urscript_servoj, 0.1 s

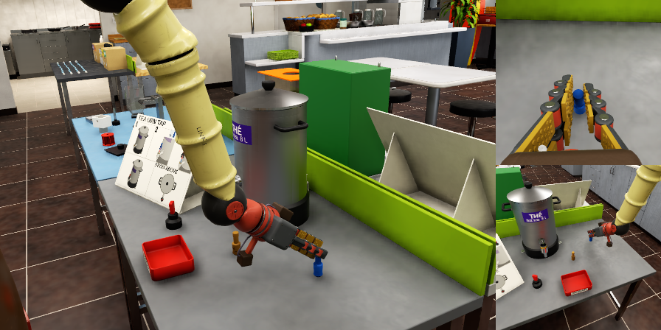R joints 9 39 52 73 0 -36 0, 756 -114 68, 77 -12 -63, -15 -99 0, 13. Torso joints 316. Base. Camera 125 -663 583, 59 72 -35, 76 -65 -4
servoj([0.1576, 0.6857, 0.9113, 1.2736, -0.0061, -0.6245, -0.0007])
rq_move(229)
set_torso([0.316])
set_base([0.000, 0.000, 0.0000])

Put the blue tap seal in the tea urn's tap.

servoj([0.1580, 0.6483, 0.9109, 1.2995, -0.0066, -0.6130, -0.0007])
rq_move(254)
set_base([0.000, 0.000, -0.0003])
